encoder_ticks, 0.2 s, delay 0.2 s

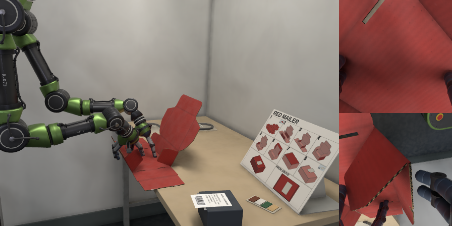R joints -8 -8 106 17 -54 -160, 480 -66 67, 1 50 -87, -100 7 3, 94, tips 0 -75 145, 12 34 147, -12 37 147. L joints -12 15 75 27 -61 134, 591 71 16, 0 1 -100, 64 -77 -1, 126, tips 0 75 145, 12 -74 146, -12 -74 147. Torso joints 684. Base. Camera 234 -1253 553, 34 91 -24, 94 -35 2
1952,1962,3254,2243,1428,223,94,0,-75,145,12,34,147,-12,37,147,1915,2220,2906,2357,1359,3577,126,0,75,145,12,-74,146,-12,-74,147,684,0,0,2048

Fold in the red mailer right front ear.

1954,1992,3223,2252,1426,211,80,0,-75,146,12,19,147,-12,30,146,1920,2216,2887,2374,1381,3557,117,0,68,148,12,-62,150,-12,-59,151,683,0,0,2048
